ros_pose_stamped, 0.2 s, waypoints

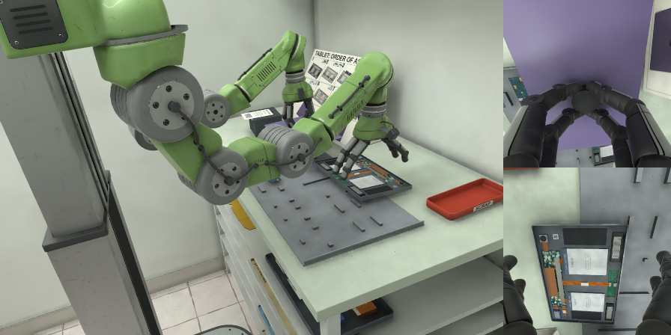R 584 -32 65, -2 -1 -100, -100 -4 2, 126, tips 18 -94 133, 18 94 135, -18 94 135, -18 -94 135. L 521 255 104, 3 -5 -100, 99 -12 4, 4, tips 21 6 144, 18 -14 143, -18 -7 146, -18 3 146. Base. Camera 65 -772 540, 23 86 -45, 94 -31 -12
right_pose: {position: {x: 0.5839, y: -0.0323, z: 0.0654}, orientation: {x: 0.720, y: -0.694, z: -0.007, w: 0.010}}
right_gripper: {position: 0.1261}
right_thumb: {thumb_x: 0.0183, thumb_y: -0.0938, thumb_z: 0.1328}
right_index: {index_x: 0.0184, index_y: 0.0938, index_z: 0.1346}
right_middle: {middle_x: -0.0184, middle_y: 0.0938, middle_z: 0.1346}
right_ring: {ring_x: -0.0184, ring_y: -0.0939, ring_z: 0.1345}
left_pose: {position: {x: 0.5212, y: 0.2550, z: 0.1044}, orientation: {x: 0.747, y: 0.664, z: -0.006, w: 0.030}}
left_gripper: {position: 0.0039}
left_thumb: {thumb_x: 0.0211, thumb_y: 0.0059, thumb_z: 0.1438}
left_index: {index_x: 0.0184, index_y: -0.0140, index_z: 0.1434}
left_middle: {middle_x: -0.0184, middle_y: -0.0072, middle_z: 0.1456}
left_ring: {ring_x: -0.0184, ring_y: 0.0031, ring_z: 0.1457}
base: {forward: 0.0000, left: 0.0000, turn_left: 0.000}

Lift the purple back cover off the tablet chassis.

right_pose: {position: {x: 0.5893, y: -0.0065, z: 0.0635}, orientation: {x: 0.719, y: -0.695, z: -0.010, w: 0.013}}
right_thumb: {thumb_x: 0.0183, thumb_y: -0.0970, thumb_z: 0.1303}
right_index: {index_x: 0.0184, index_y: 0.0969, index_z: 0.1320}
right_middle: {middle_x: -0.0184, middle_y: 0.0973, middle_z: 0.1319}
right_ring: {ring_x: -0.0184, ring_y: -0.0971, ring_z: 0.1319}
left_pose: {position: {x: 0.5214, y: 0.2632, z: 0.1039}, orientation: {x: 0.747, y: 0.664, z: -0.006, w: 0.030}}
left_gripper: {position: 0.0000}
left_thumb: {thumb_x: 0.0181, thumb_y: -0.0119, thumb_z: 0.1338}
left_index: {index_x: 0.0184, index_y: 0.0083, index_z: 0.1324}
left_middle: {middle_x: -0.0184, middle_y: 0.0277, middle_z: 0.1236}
left_ring: {ring_x: -0.0184, ring_y: -0.0295, ring_z: 0.1235}
